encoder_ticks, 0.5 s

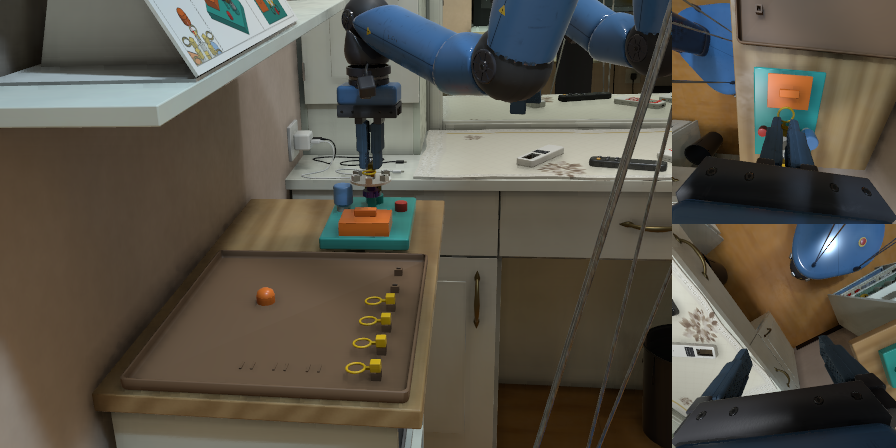R joints 35 -6 118 0 -112 -35, 334 -391 156, 0 0 -100, 0 100 0, 94. L joints -30 16 86 -1 -104 -47, 474 -1 131, -1 4 -100, 97 24 0, 11. Torso joints 845. Base. Camera -92 1110 481, 47 -81 -34, -87 -48 -5
2441,1982,3391,2047,772,1655,94,1712,2234,3029,2031,862,1516,11,845,0,0,2048

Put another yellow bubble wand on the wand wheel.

2442,1983,3389,2048,772,1654,94,1701,2268,2973,2032,889,1600,0,845,0,0,2048
